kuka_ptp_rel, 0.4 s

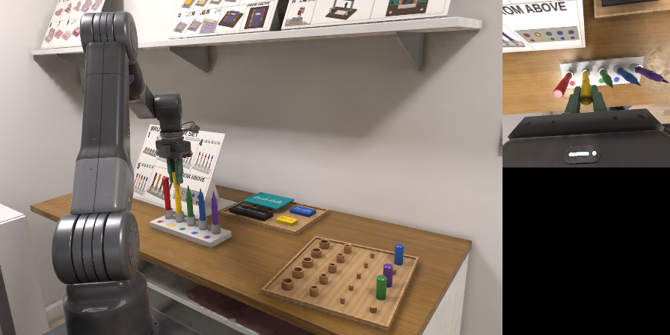R joints -43 43 70 0 68 42, 522 338 163, 0 0 -100, 1 -100 0, 20. Torso joints 480. Base. Camera -267 -615 529, 74 61 -27, 63 -78 -4

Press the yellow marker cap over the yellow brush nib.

PTP_REL {A1 -0.05, A2 0.49, A3 0.12, A4 0.00, A5 -0.61, A6 0.05}
GRIP(0.0)
